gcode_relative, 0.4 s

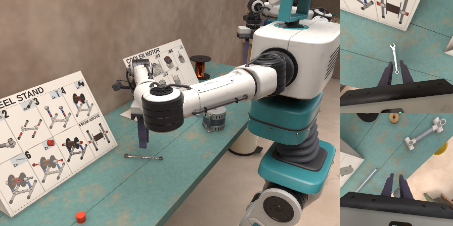R 330 -380 178, 0 0 -100, -80 -60 0, 20. L 401 328 64, 0 -1 -100, 47 -88 1, 26. Base. Camera -172 991 618, 51 -73 -45, -82 -58 0

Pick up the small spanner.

T2 G91 G1 X0.5 Y2.7 Z-20.0 A0.4 B0.3 C-0.5 S25.8
